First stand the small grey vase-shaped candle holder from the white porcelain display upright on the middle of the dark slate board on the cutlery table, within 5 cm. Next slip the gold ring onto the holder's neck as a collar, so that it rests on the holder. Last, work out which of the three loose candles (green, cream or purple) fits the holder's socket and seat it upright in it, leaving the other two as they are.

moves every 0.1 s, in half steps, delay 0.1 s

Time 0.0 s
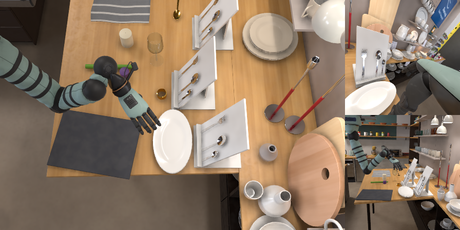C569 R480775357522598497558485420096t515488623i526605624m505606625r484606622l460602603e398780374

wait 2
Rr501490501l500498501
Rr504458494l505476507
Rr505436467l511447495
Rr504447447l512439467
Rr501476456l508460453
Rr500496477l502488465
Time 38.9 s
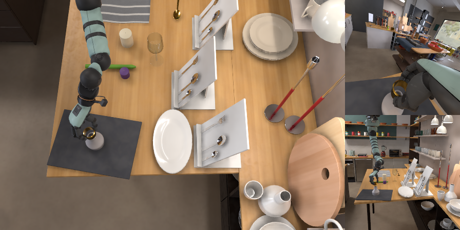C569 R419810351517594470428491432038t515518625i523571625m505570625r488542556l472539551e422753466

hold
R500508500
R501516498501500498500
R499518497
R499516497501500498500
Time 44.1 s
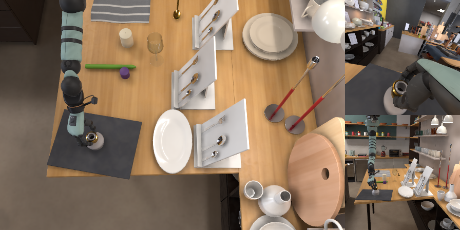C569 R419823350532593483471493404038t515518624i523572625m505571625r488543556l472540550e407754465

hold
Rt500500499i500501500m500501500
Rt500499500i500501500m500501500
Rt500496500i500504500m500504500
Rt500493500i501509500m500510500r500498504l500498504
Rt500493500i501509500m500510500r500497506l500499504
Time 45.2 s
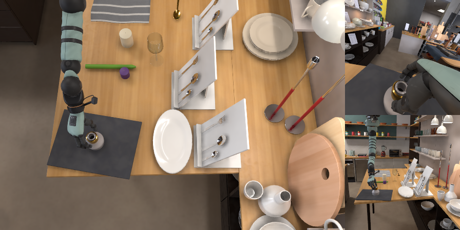C569 R419822350532593483471493404058t515510624i524583626m505583626r489540565l473538557e407754465

R500490500r500500501l500500501
R501468498
R501450503499500502500
R504442518500500506500
R507454541499500510500
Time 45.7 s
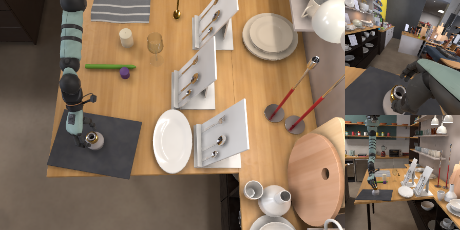C569 R419816350531593483471492405058t515510624i524583626m505583626r489540566l473538559e407756467

R511490570496500518500
R512520591496500524500
R512530602498498525500
R511526600498496523500
R512524602503496522500
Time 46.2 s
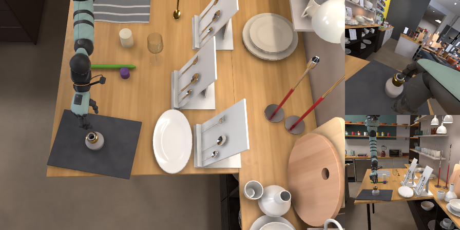C569 R421813370515597480474485405058t515510624i524583626m505583626r489540566l473538559e412768489

R515520601505496523500
R518516600505494523500
R515516601507494522500
R512516602509494522500
R511514601510492520500
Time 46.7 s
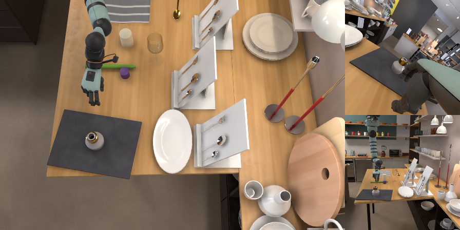C569 R425818398496599484482483403058t515510624i524583626m505583626r489540566l473538559e413774512

R507514600512492519500
R502516601512492519500
R499518597513490517500
R492522593515490518500
R488524581514492515500
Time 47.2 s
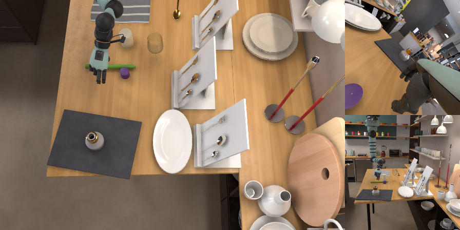C569 R426822426480598492492490401058t515510624i524583626m505583626r489540566l473538559e407775526

R488524568511494512500
R488526551509496510500
R492526533506496506500
R494528521505498504500
R495524513
